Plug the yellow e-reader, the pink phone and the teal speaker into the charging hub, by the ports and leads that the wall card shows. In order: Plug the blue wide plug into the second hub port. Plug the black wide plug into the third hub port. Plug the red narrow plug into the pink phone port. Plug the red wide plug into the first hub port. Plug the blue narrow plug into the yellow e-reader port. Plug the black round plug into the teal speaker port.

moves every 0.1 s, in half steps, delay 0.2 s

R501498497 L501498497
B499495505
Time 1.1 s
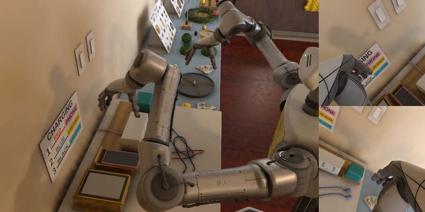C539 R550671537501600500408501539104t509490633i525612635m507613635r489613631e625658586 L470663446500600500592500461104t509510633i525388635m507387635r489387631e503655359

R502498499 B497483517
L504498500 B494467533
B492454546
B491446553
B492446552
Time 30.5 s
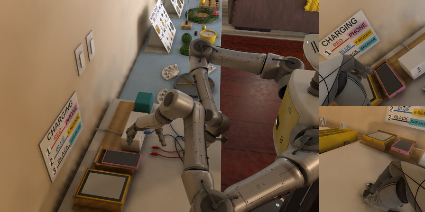C539 R541749450505590457401500490000t519551634i516572636m507547581r489543571e550663549 L492699445503600502598497480104t509510633i525388635m507387635r489387631e536676358

Rt503525487i505470488r500500497
Rt503525487i504472489m500500497r500500497
Rt503525487m500500497r500500497
Rt503525488m500500497r500500497
R502488502t503525488i505473490m500500497r500500497 L505498505502502498500
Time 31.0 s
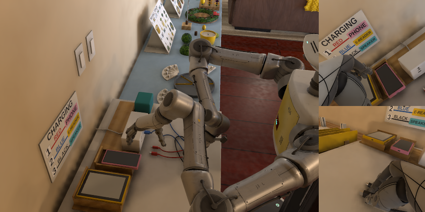C539 R541749450505590457401501490000t519551633i518570635m507547577r489543568e550663549 L492699445503600502598497480104t509510633i525388635m507387635r489387631e536676358

R502470502500502498500t503525488m500500497r500501497 L509496513505506493500
R500462502495508495500t502520490i504477492m500500497r500501497e505474507 L513504516506510491500
R501468506488514490500t501512495i501485496m500500497r500501497e508486521 L513512516506510491500e499508504
R500476510483518485500t501510496i501487496m500500497 L511516512505506493500
R497476515480522483500t501510496m500501497r500501498
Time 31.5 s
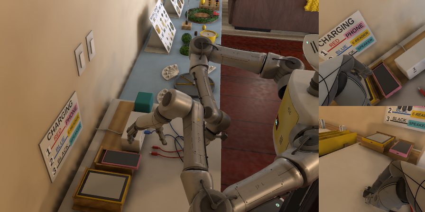C539 R540745450505590456400502492000t519551633i517571635m507547572r489544563e550660550 L493699447507600504597494476104t509510633i525388635m507387635r489387631e536677358

R496478519480526481500t501510496r500502499
R494476522480526480500t501511496i502487497
R491478526480526480500
R488480533478528482500t501513495i502486496
R485484538478528482500t501511495i502488496
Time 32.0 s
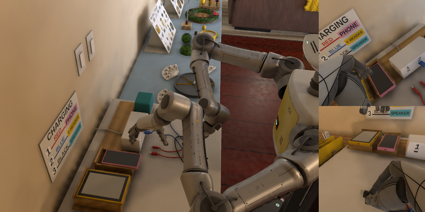C539 R539738453508580441402517511000t518550634i516570635m507548568r489546560e554661559 L494702449510599506596492473104t509510633i525388635m507387635r489387631e536678358

R481486540478526482500t501512495i502487496
R478488545478526480500t501511496i502488497
R479488547480526480500t501511496
R476488554480526481500t501512496i502487497e539504552
R474486556478526482500t501511496e543498555
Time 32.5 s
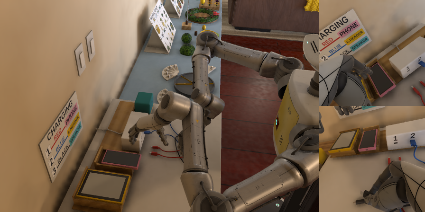C539 R535734461504566425411537528000t519550634i516571635m507548568r489547560e561665573 L494702449510599506596492473104t509510633i525388635m507387635r489387631e536678358

R473488560478528482500t501511496
R471490561478528482500t501511495
R469492561480526480500t501511495
R469492561480526480500t501512495
R469492561478526482500t501512495i502487496
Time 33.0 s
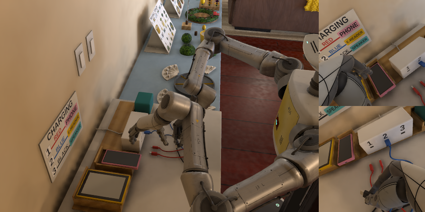C539 R527730475494551414428557539000t519550634i516571636m507548568r489547560e572666586 L494702449510599506596492473104t509510633i525388635m507387635r489387631e536678358

R471492563478528482500t502514494i503484495 L502498500
R471494563478526482500t502517493i503481494
R473496560480526481500t502520491i503479493e536502528
R472498554478526482500t503523489i504476491e529502521
R473498550478526482500t503525488i505473490e523508516
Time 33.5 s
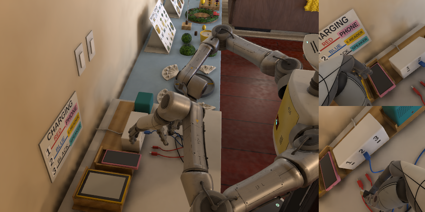C539 R518728491480537409449575541000t519550633i517570635m507548568r489547560e584666596 L494701449510599506596492473104t509510633i525388635m507387635r489387631e536678358

R475500548480528481500t503525487e521516514
R479504547480528480500t503525487e523524516
R480506543478526480500t503525487i503473489e521522512
R481506536478526482500t503524488i503472489e512516510
R483508530480526483500t503524488e507518505
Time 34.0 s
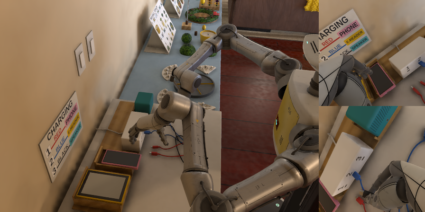C539 R510727504464525410473589536000t519551633i518571636m507548568r489547560e591668601 L494702449510599506596492473104t509510633i525388635m507387635r489387631e536678358

R487510525480526481500t503524488
R490510520480526483500t503524488
R491510514483524485500t503524488
R492516510488518488500t503524488i505473490
R489524508490512492500t502516493i503481494
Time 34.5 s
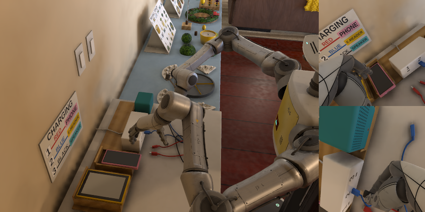C539 R505729512447516417495597522000t519551633i516570635m507548568r489547560e594672603 L494702449510599506596492473104t509510633i525388635m507387635r489387631e536678358

R487532507493506495500t501509496i502487496m500501499
R487536505498502498500t501509496
R490526502t501510496
R496512501t502512496i502488497
hold
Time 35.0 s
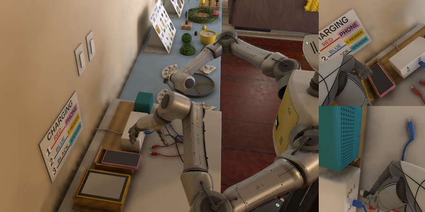C539 R501736515440513421503599514000t518550634i516570635m507549567r489547560e593678602 L494702449510599506596492473104t509510633i525388635m507387635r489387631e536678358

hold
hold
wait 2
R504496497
hold
hold
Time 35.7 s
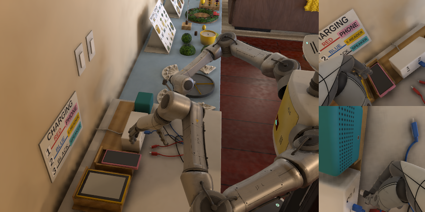C539 R501738515440513421503599514000t519550634i516571636m507549567r489547560e593679602 L494702449510599506596492473104t509510633i525388635m507387635r489387631e536678358

R502498498
hold
R500498498
R496500501497496505500
R493502503494494511500
